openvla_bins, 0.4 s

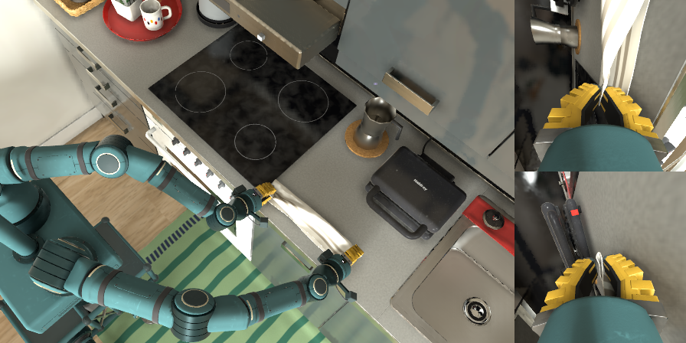R 284 243 1333, 71 -35 61, -32 62 72, 11. L 35 63 1413, 71 -34 62, -32 62 71, 0. Camera 2226, 3 -45 -89

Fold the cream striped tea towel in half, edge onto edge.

128 128 128 128 128 128 35 125 130 128 128 126 124 0
